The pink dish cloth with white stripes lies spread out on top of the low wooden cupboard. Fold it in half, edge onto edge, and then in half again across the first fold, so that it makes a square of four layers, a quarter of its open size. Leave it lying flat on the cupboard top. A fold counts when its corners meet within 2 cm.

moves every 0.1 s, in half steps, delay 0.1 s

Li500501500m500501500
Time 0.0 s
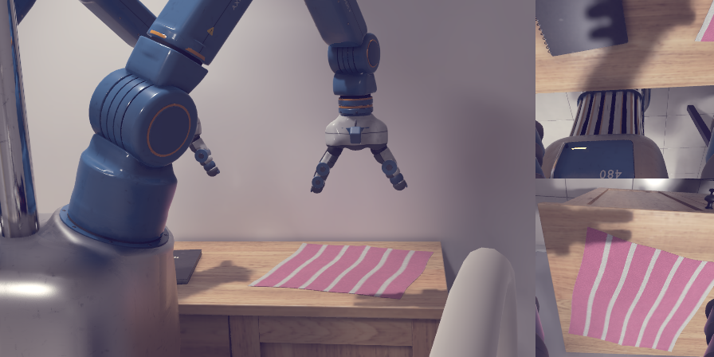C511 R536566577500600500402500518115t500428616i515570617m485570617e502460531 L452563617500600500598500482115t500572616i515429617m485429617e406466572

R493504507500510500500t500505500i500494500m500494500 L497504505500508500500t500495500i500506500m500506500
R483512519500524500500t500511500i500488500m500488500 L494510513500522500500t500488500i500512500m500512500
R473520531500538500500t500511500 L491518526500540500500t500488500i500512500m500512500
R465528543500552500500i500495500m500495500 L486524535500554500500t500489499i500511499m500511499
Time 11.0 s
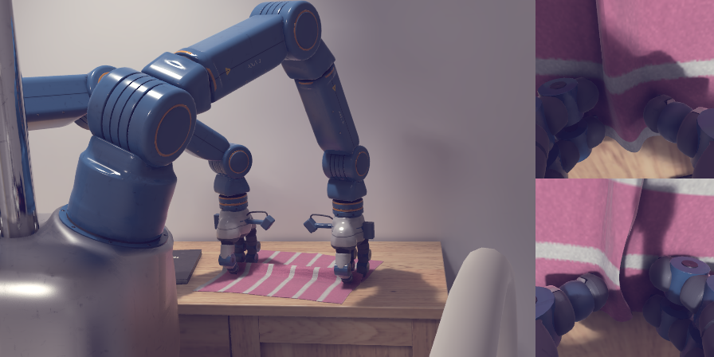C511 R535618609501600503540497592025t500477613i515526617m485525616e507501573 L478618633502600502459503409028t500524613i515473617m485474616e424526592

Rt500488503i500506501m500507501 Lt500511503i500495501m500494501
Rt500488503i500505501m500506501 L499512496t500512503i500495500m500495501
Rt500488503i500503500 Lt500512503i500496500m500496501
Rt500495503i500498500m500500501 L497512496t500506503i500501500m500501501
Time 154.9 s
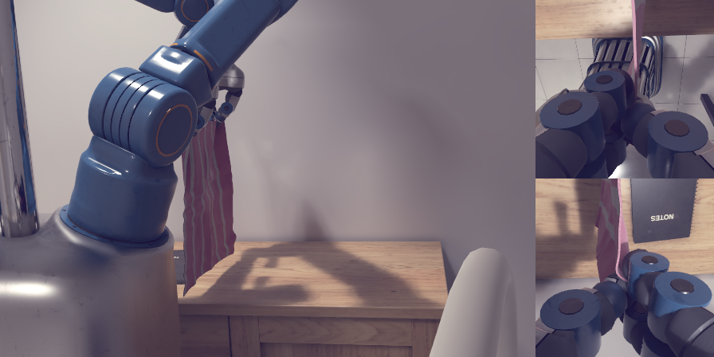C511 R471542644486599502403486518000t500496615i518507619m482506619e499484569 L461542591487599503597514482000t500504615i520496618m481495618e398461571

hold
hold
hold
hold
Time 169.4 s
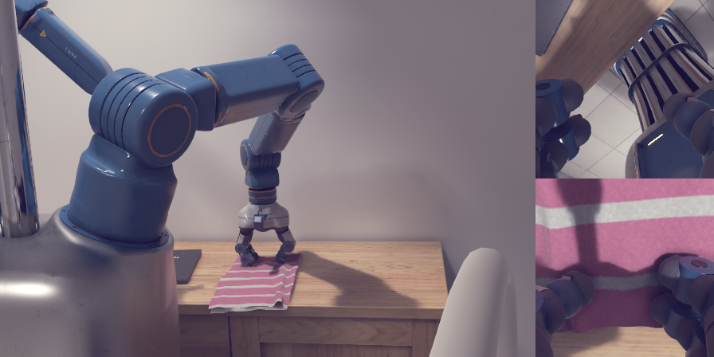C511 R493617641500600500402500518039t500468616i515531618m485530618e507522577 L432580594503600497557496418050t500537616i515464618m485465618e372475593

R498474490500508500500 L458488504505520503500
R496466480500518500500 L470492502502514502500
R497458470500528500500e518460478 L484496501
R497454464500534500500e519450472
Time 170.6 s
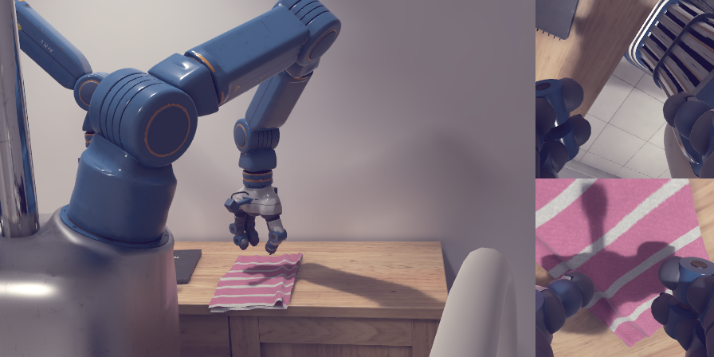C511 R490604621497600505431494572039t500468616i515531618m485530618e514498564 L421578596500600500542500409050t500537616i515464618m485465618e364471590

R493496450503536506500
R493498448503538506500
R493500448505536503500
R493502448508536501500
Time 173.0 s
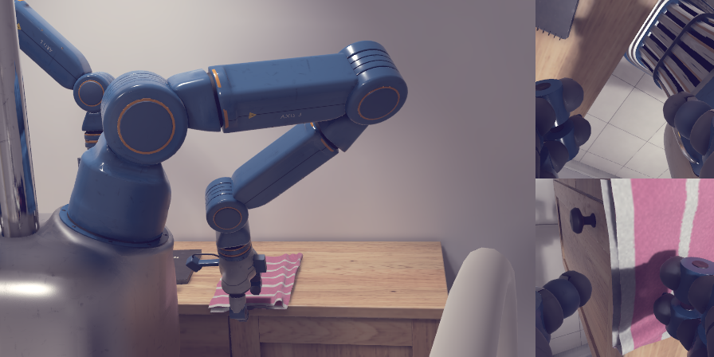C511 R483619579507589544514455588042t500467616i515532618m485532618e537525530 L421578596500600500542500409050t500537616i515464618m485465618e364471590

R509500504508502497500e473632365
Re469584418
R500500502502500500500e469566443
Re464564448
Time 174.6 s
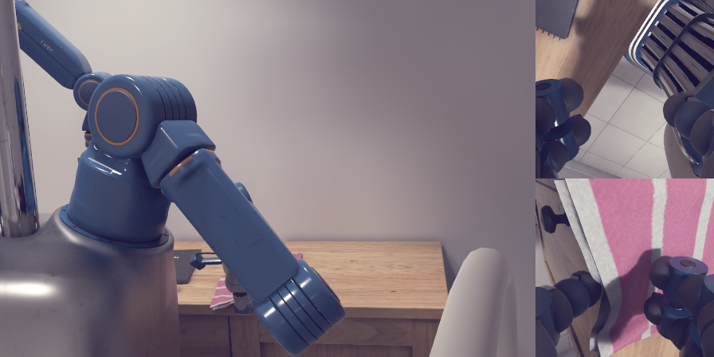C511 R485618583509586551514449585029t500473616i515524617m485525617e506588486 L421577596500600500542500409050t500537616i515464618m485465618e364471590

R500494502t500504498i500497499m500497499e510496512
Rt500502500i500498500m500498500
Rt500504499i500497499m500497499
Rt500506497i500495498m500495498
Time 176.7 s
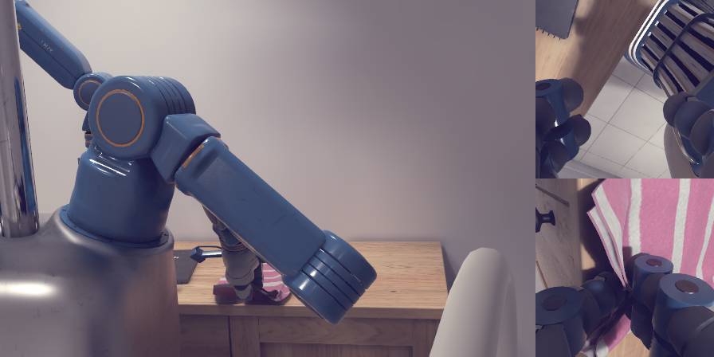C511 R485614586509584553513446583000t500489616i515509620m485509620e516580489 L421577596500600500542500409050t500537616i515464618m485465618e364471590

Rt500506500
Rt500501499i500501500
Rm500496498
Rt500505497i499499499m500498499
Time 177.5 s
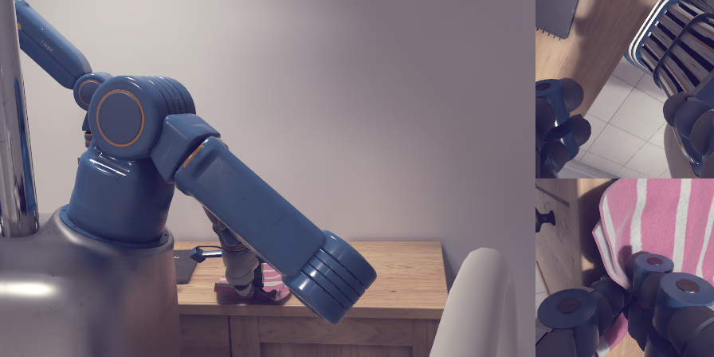C511 R485614586509584553513446583000t500494616i516509620m484509620e516580489 L421577596500600500542500409050t500537616i515464618m485465618e364471590

hold
hold
R500490502492500503500e525480524
R501478506483500507500e550460552
R505466513476500511500e561442578
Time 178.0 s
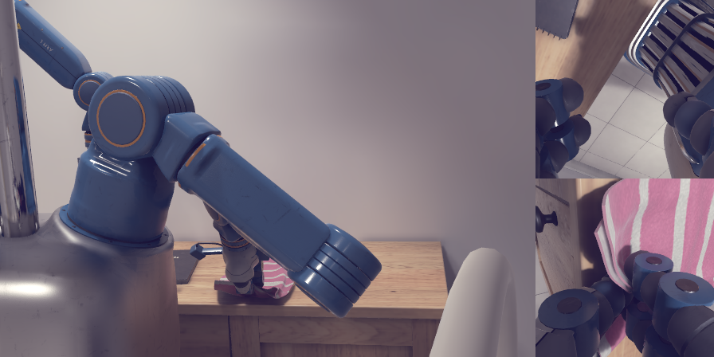C511 R485613586507586550514449585000t500494616i517509620m483508620e518578491 L421577596500600500542500409050t500537616i515464618m485465618e364471590

R504454522472500511500e560434593
R504446532479500506500e544442594
R506444542486498499500e527456589
R507446550487496496500e514462589
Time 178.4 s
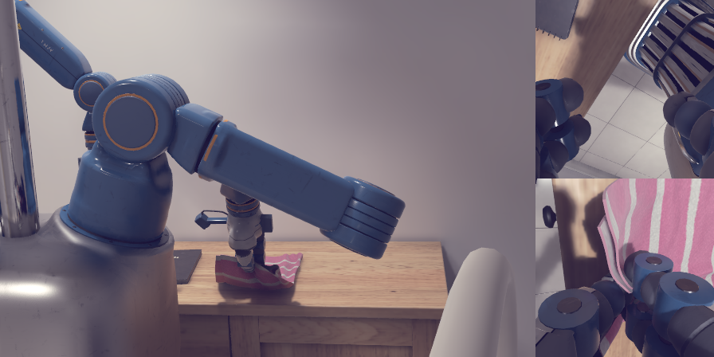C511 R486603592502594535516465592000t500494616i517509620m483508620e529566509 L421578596500600500542500409050t500537616i515464618m485465618e364471590

R509452557485498497500e506464590
R507464562480498500500e499462596
R508472564474498503500e498444598
R507478562474498503500e494438591
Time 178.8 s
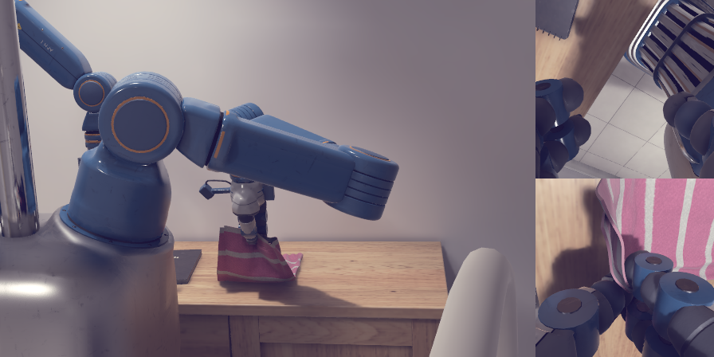C511 R487594603503597524514476596000t500494616i517509620m483508620e531557530 L421577596500600500542500409050t500537616i515464618m485465618e364471590

R506484556478498502500e486452578
R506492542482498503500e484468558
R505496530488500502500e489474539
R503498514
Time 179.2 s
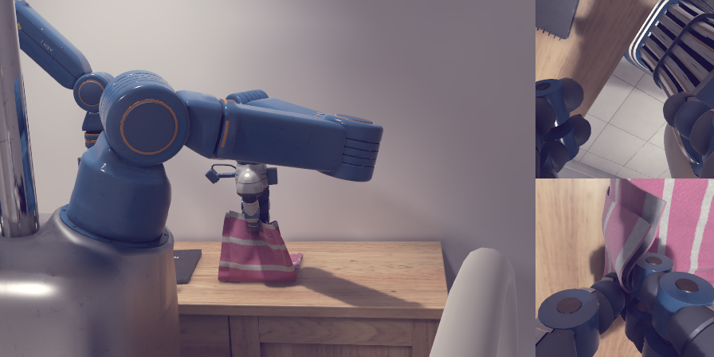C511 R489591616500600505513495599000t500494616i517509620m483508620e529547547 L421577596500600500542500409050t500537616i515464618m485465618e364471590

R501498504
hold
hold
hold
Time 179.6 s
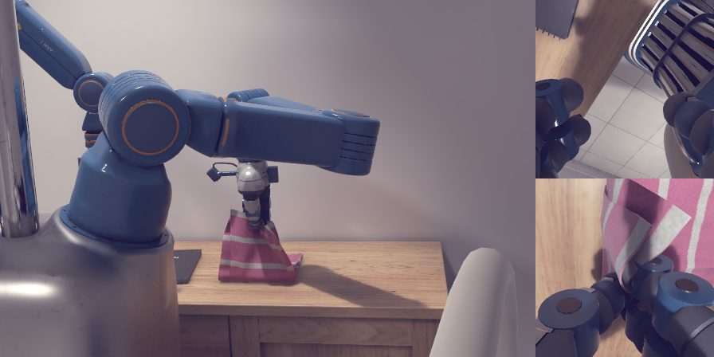C511 R489590617500600504513496599000t500494616i517509620m483508620e528545549 L421577596500600500542500409050t500537616i515464618m485465618e364471590

hold
hold
R500500498498500500500
hold
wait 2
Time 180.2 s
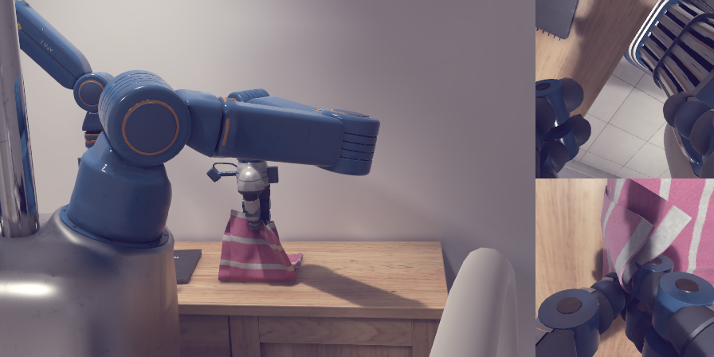C511 R489591617500600503513497599000t500494616i517509620m483508620e528545549 L421577596500600500542500409050t500537616i515464618m485465618e364471590

R503500514494498501500
R503504528488498502500
R504510542482498501500e471484554
R505514550478498502500e462472568
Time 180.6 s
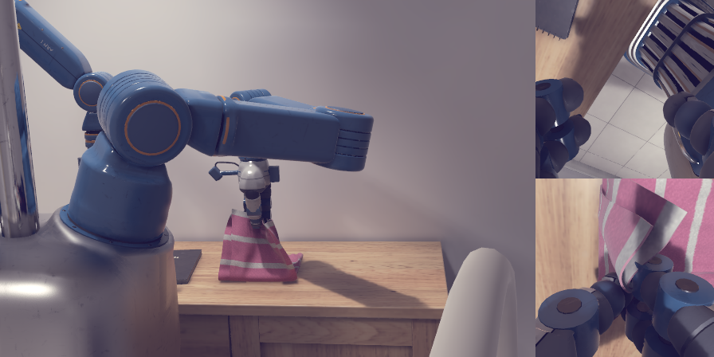C511 R490591621499600497512503599000t500494616i517509620m483508619e526544553 L421577596500600500542500409050t500537616i515464618m485465618e364471590

R507516552478498502500e454474571
R507520550478498502500e448480569
R504526546480498502500e441486568
R506528544482500501500
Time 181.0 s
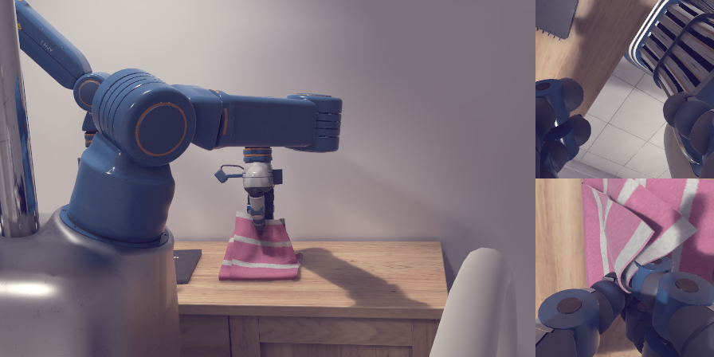C511 R491596633498598479510521597000t500494616i517509620m482508619e516539568 L421577596500600500542500409050t500537616i515464618m485465618e364471590

R505530540484500501500
R504530532486498503500
R504524522490500502500
R505516513494500499500
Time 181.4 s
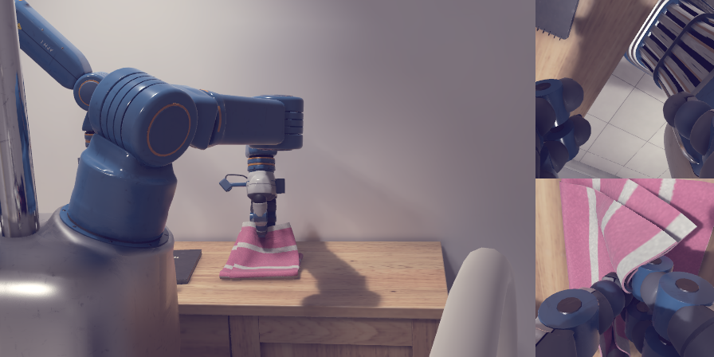C511 R492602640496595468509532594000t500494616i517509620m482508619e501540581 L421577596500600500542500409050t500537616i515464618m485465618e364471590

R503508506
R500502502
hold
hold
R500510502
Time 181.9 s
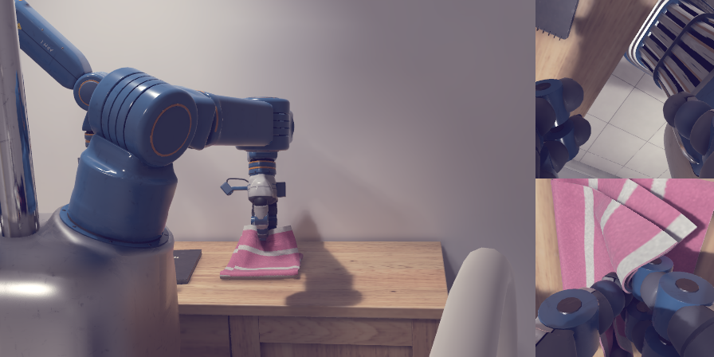C511 R492604642497594466509534593000t500494616i517509620m482508619e495541584 L421577596500600500542500409050t500537616i515464618m485465618e364471590

R501522506500502500500
R501528508504502499500
R499526508508500499500
R501524506508500497500
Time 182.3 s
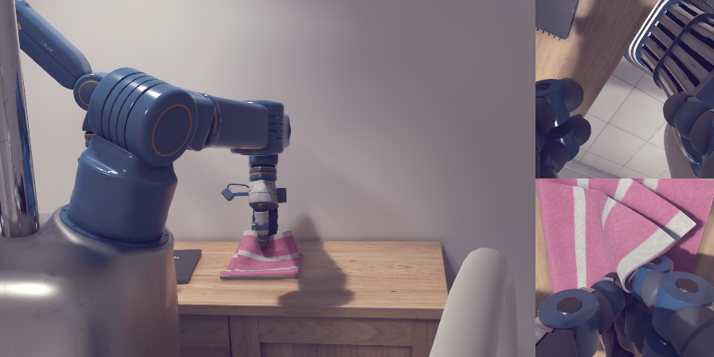C511 R492608643496594467510533594000t500494616i517509620m482508619e493542585 L421577596500600500542500409050t500537616i515464618m485465618e364471590

R501520504506500497500
R500514502
R500508502
hold
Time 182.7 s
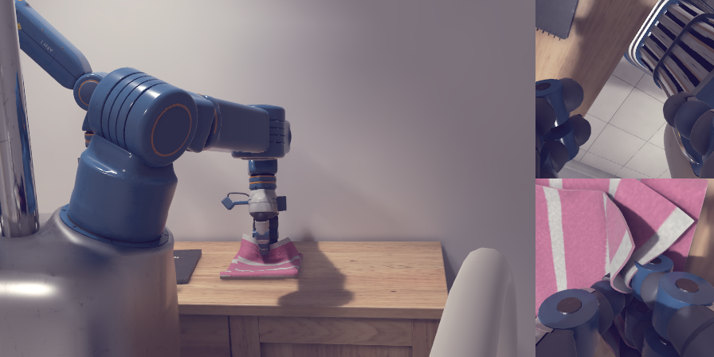C511 R492613644498596470510530595000t500494616i517509620m482508619e493544585 L421577596500600500542500409050t500537616i515464618m485465618e364471590

R500500500
hold
hold
R500498500502500502500t500510493i498492496m502493496
R498498502505500503500t500504496i498495498m502496498
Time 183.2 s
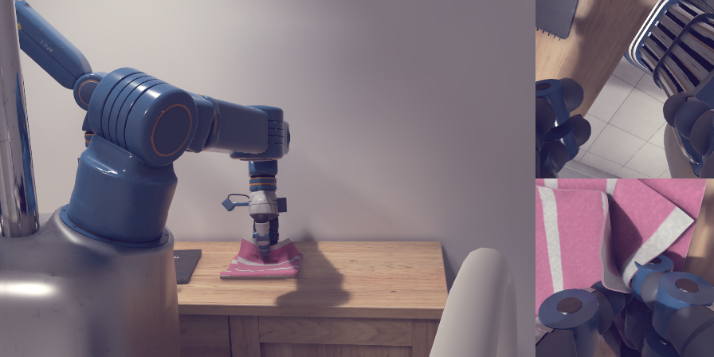C511 R492613644498596470510530595000t500494616i517509620m482508619e492544585 L421577596500600500542500409050t500537616i515464618m485465618e364471590

R499500506508500501500t500493499i498504498m502505498
R501502508510500498500t500495500i498504500m503503500
R502502510510500498500t500488500i498508497m503509497
R500500512512500500500t500493500i498507499m503507499
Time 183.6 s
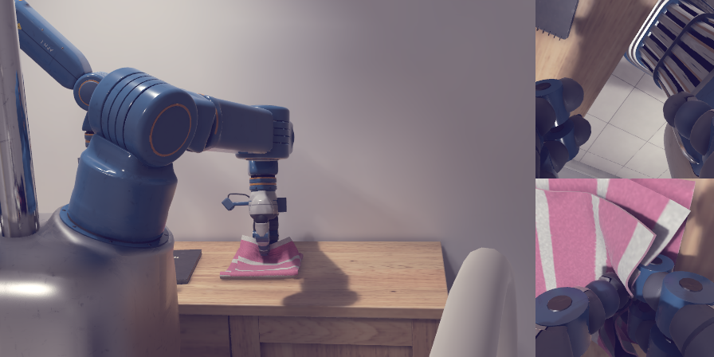C511 R492613646498597476510525596000t500491615i516508619m483508618e496544583 L421577596500600500542500409050t500537616i515464618m485465618e364471590

R502500512514500499500t500490500i500508499m501513500e522506486
R503500514514500499500t500498500i500503500m500504500
R501502516512500500500t500494500i500507500m500507500
R501502516510500498500t500493500i500509500m500508500
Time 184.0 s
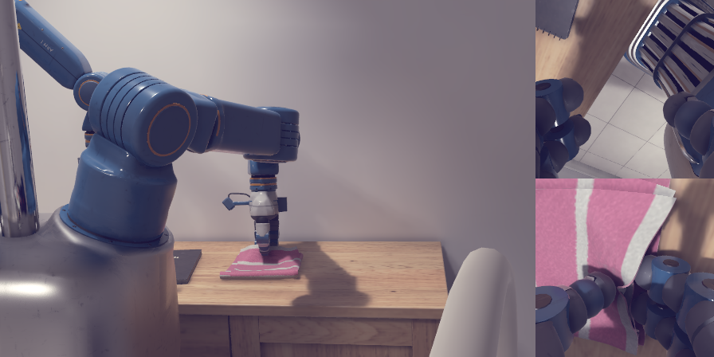C511 R493614649498599485510515598012t500482616i515515617m485517617e499545581 L421577596500600500542500409050t500537616i515464618m485465618e364471590

Ri500508500
R500500502
hold
Rm500501500
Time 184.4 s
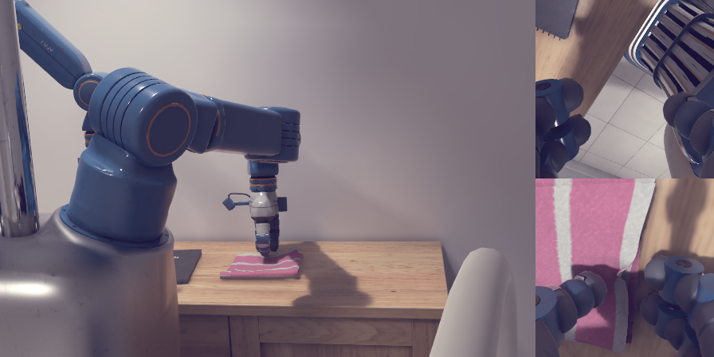C511 R493614651499599489510511599024t500476616i515522617m485523617e499545581 L421577596500600500542500409050t500537616i515464618m485465618e364471590

R498494498t500497500i500503500m500503500
R496474499504500499500t500495500i500505500m500505500
R492448499508500501500t500497500i500503500m500503500
R480424493510500500500t500495500i500506500m500505500e541464478
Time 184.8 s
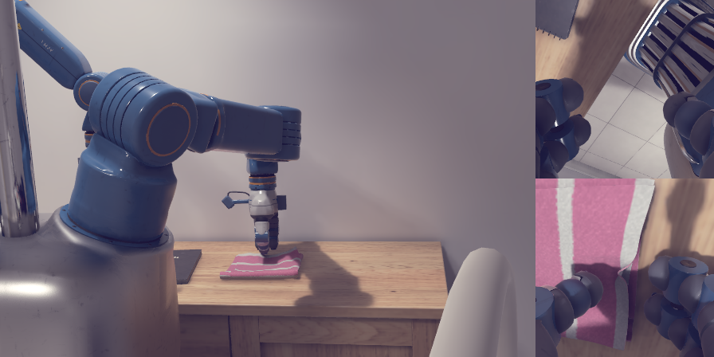C511 R493612651499600491510509599029t500473616i515525617m485525617e501544580 L421578596500600500542500409050t500537616i515464618m485465618e364471590

R467414484508500499500i500504500e538464477
R454420472508500499500e535468479
R449434467506500501500
R458454469504500501500
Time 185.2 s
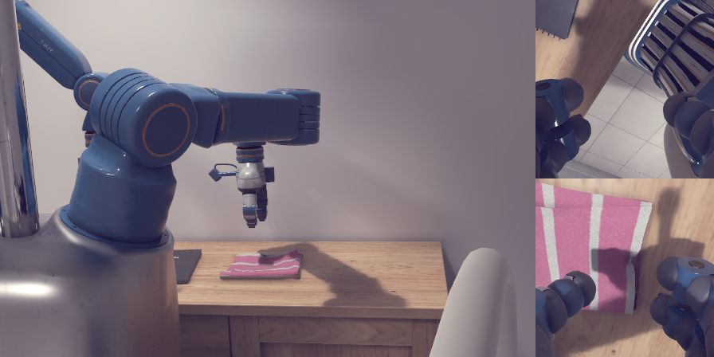C511 R486595648500600498510502599038t500469616i515530617m485529617e509536575 L421577596500600500542500409050t500537616i515464618m485465618e364471590

R469472475502500500500
R481486487
R493494495
hold
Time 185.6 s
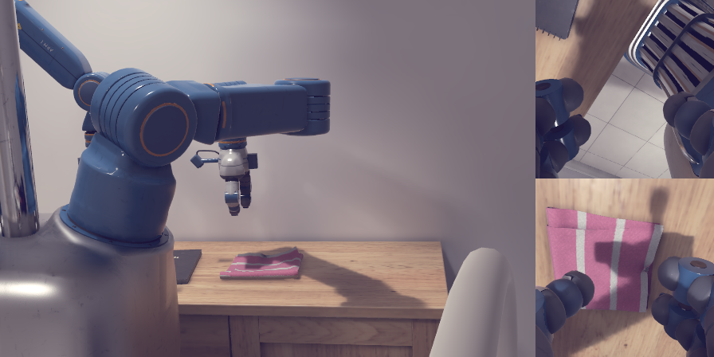C511 R479588643500600500510500599039t500468616i515530617m485530617e513532573 L421577596500600500542500409050t500537616i515464618m485465618e364471590

hold
R511504496t500497500i500503500m500503500
R521508490t500491500i500509500m500509500
R532512486t500486500i500514500m500514500
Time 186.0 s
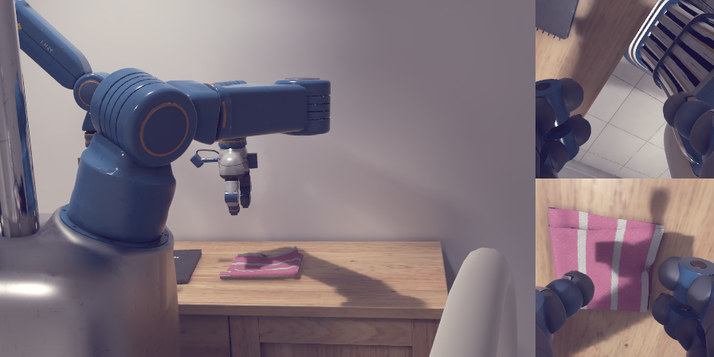C511 R479588642500600500510500599040t500468616i515531617m485531617e513532572 L421577596500600500542500409050t500537616i515464618m485465618e364471590

R538516485500502500500t500482500i500518500m500518500e520512478
R539520483t500481500i500520500m500520500e522518474
R538522483t500484500i500517500m500517500
R538522485
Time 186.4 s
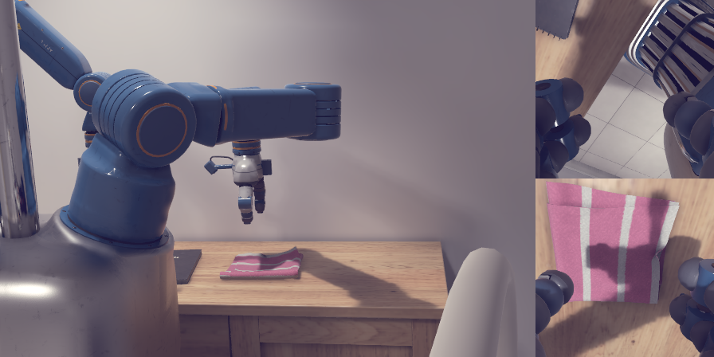C511 R487592639500600500511500599072t500452616i515546618m485546618e517534568 L421577596500600500542500409050t500537616i515464618m485465618e364471590

R536524485500502500500
R536524485
R534526486
R532528486
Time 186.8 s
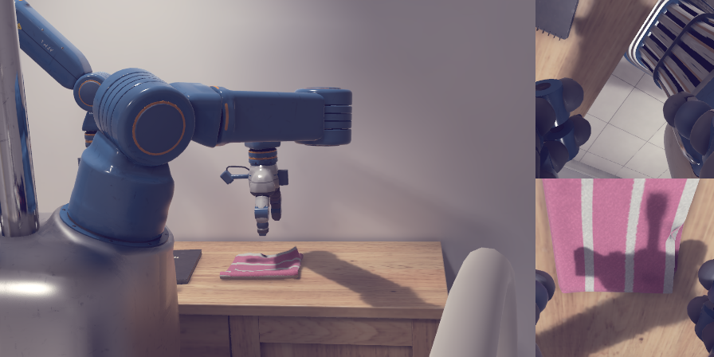C511 R494596636500600500512500599092t500442616i515557618m485557618e521536563 L421578596500600500542500409050t500537616i515464618m485465618e364471590

R532530486e511518482
R528530489500502500500e509520482
R523528492e505520485
R515520493e504510489
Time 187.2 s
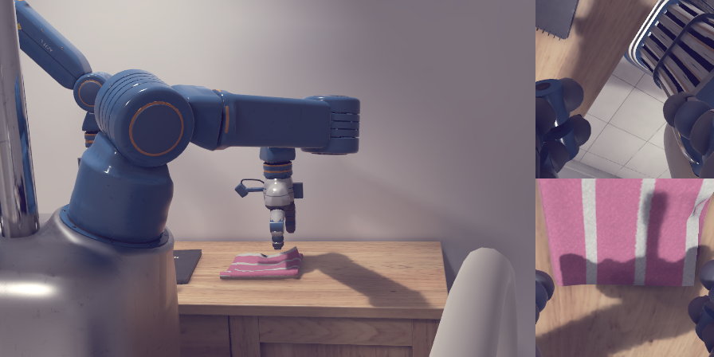C511 R502604633500600500513500599093t500442616i515557618m485557618e523540559 L421577596500600500542500409050t500537616i515464618m485465618e364471590

R511514496
R506506497
hold
hold
